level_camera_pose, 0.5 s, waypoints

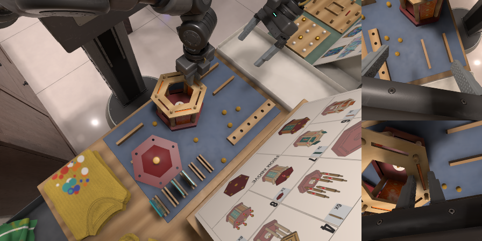R 37 542 358, 1 100 -1, 75 0 66, 22. L 210 474 420, -50 83 -24, -26 13 96, 110. Base. Camera 703, -1 93 36, 100 1 0
R509636339501600499575500566022 L553618355450583476474513596110 B500500500

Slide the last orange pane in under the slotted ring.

R509634340 L552618355
